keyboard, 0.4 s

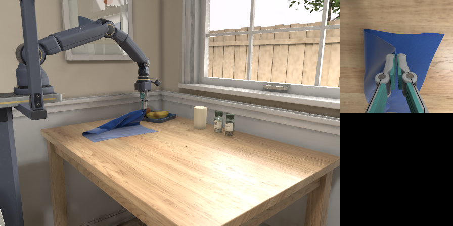R -135 266 1457, 0 100 0, 69 0 -73, 1. Camera 381, 0 20 98, 100 0 0

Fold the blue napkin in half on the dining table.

> d35 f42 s56 q24 x1
